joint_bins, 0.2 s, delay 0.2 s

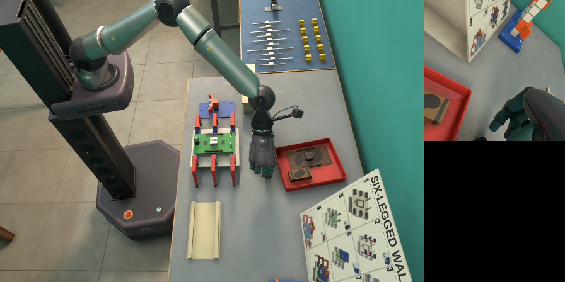R joints 13 65 -30 67 -13 42 84, 564 -401 46, 0 0 -100, -17 -98 0, 13, tips 15 27 124, 15 67 125, 6 43 74, -10 40 66, -22 39 59. Torso joints 681. Base. Camera 426 -919 972, -2 58 -81, 98 -13 -12

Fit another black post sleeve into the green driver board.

128 133 128 129 128 121 130 35 128 128 128 128 128 128 128 128 128 128 128 128 128 128 128 128 128 128 128
